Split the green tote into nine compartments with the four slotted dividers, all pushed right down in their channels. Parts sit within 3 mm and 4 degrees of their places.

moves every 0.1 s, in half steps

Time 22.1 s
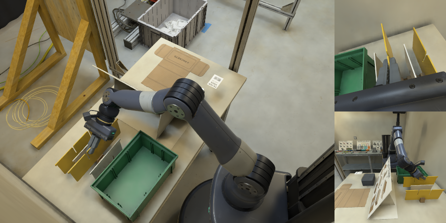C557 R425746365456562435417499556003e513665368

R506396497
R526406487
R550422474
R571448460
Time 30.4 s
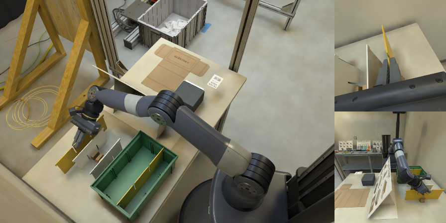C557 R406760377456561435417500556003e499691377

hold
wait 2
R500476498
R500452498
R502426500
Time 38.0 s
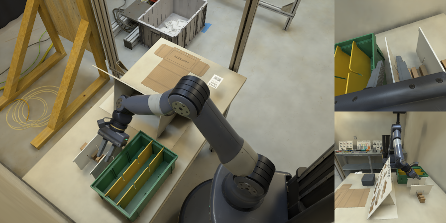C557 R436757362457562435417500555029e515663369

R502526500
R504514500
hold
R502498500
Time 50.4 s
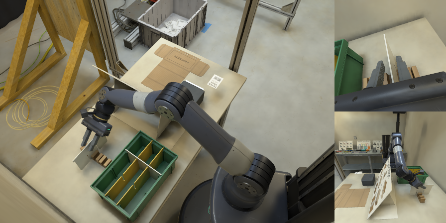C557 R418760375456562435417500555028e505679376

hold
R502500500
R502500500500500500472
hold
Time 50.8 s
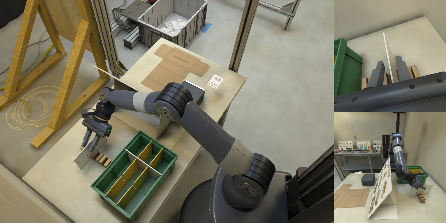C557 R418761375456562435417500555024e505680376

hold
hold
hold
hold
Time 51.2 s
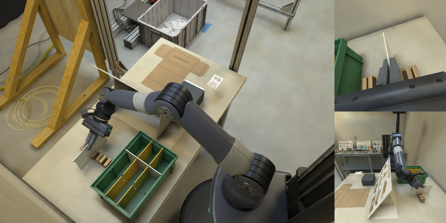C557 R418761375456562435417500555003e505680376

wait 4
R502496498
hold
hold
hold
R502476498
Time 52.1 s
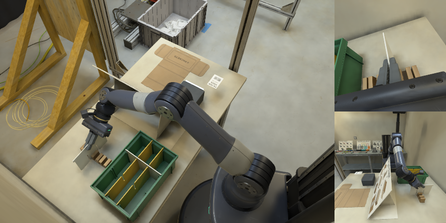C557 R418760375456562435417500555002e505679376

R502450498
R502422500
R502402500
R504392499
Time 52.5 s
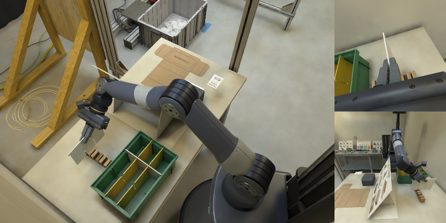C557 R418742375456562435417500556002e509673374

R504396497500502500500
R509412491498510502500
R516436484496520503500
R521456478494528503500
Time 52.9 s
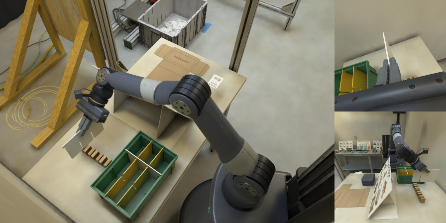C557 R420727373451561438421500562002e516662369

R525468477492534501500
R525482479492536501500
R525490479494536501500
R525494479494536499500
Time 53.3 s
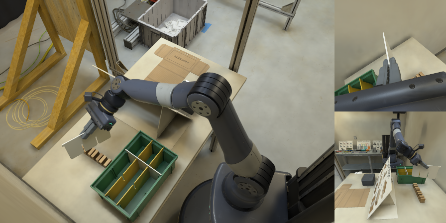C557 R425723368435557449440503580002e528651361

R527496481494536497500
R524498483496536498500
R524498483496536500500
R526498483496536500500
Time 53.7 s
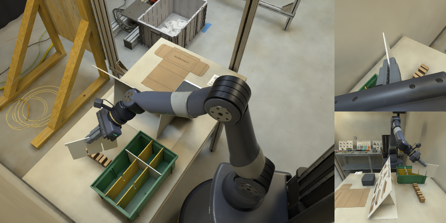C557 R430722364423555469467507594002e538644353

R526498483498536500500
R527498481498536500500
R529500481498536500500
R528500483500536498500
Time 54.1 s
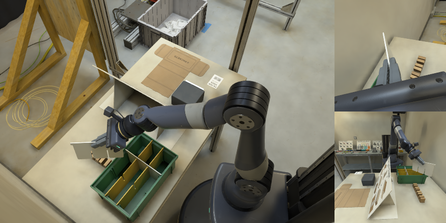C557 R435722360417555488491508599002e547639345

R530500482500536498500
R533500480500536500500
R533500478500536500500
R535500478500536498500
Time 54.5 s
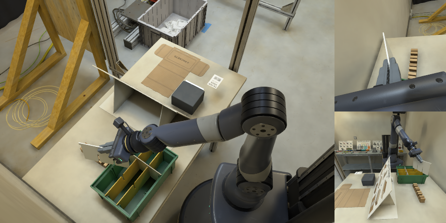C557 R443722355418555514522508597002e555637338

R539502477500536496500
R544506473500536496500
R546510469501536494500
R551518466503536490500
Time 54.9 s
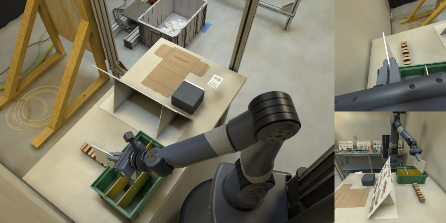C557 R452723349426558535547506588002e560636335

R553528464506532487500
R539534475505522489500
R522534487503512492500
R506524497
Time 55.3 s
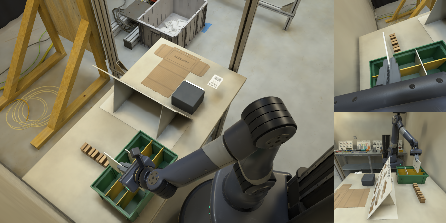C557 R459730344436561547559500580002e556637332

R502508500500500498500
hold
hold
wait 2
R500500504
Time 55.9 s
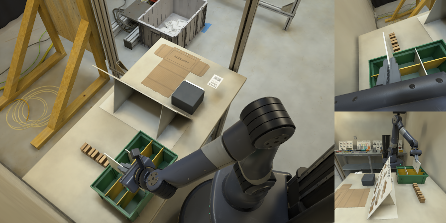C557 R459731344437561547559500581002e556637331

R498500504
hold
hold
hold
R504510500
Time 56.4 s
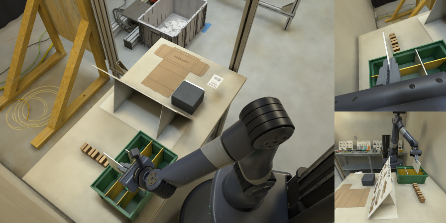C557 R459731344436561547559500581002e555637331

R504522499500500502500
R502526498
R502524500
R502524502
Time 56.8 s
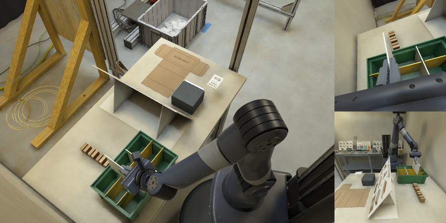C557 R459736344436561547559500581002e551638330

R502524502
R502534502
R500542500
R500550502
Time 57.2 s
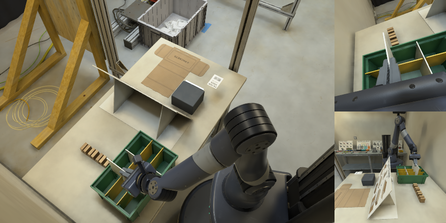C557 R459743344436561547559500581002e545640329

R502554502
R502556502
R502554500
R502548500
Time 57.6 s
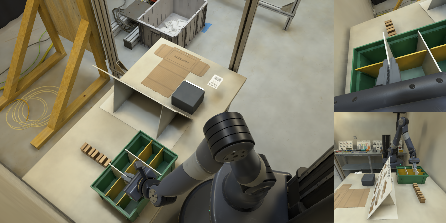C557 R459755344436561546559500581002e533644326

R502536502
R502526502
R502520502
R502510500
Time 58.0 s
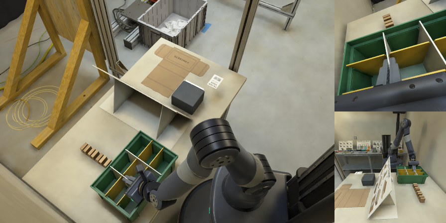C557 R459761344436561546559500581002e527648324

hold
hold
R502504502500500500526
hold
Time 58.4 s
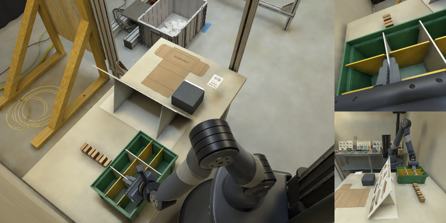C557 R459762344436561547559500581003e527648324

R502502502
hold
hold
hold
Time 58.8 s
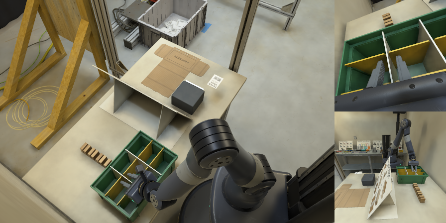C557 R459762344436562546559500581028e527648324

R502490502
R500470500
R502444498
R506422497
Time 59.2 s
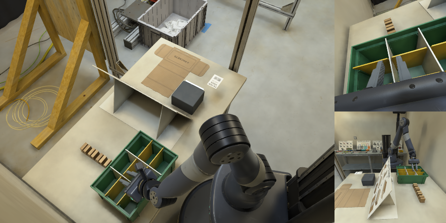C557 R459754344436561547559500581028e533645326

R518414488
R533416476
R546424469
R551434464
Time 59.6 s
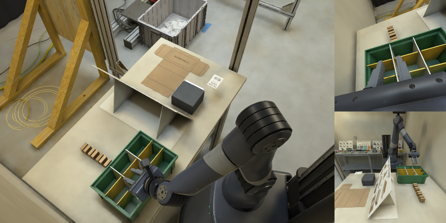C557 R467736338436561547559500581028e553637329

R546448467
R533466478
R520480488
R509490495
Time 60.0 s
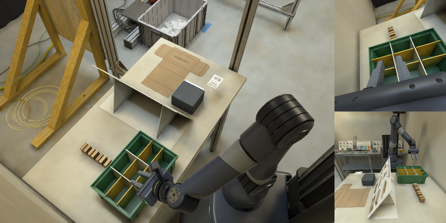C557 R473730334436561547559500581028e565636332

hold
hold
hold
R500500502
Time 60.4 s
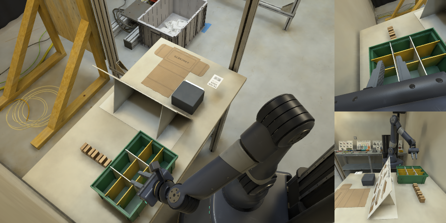C557 R473730333436561547559500581028e565636332

hold
hold
hold
hold
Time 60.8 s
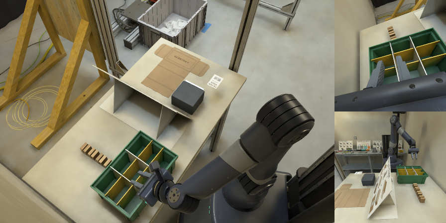C557 R473730334436561547559500581028e565636332

done
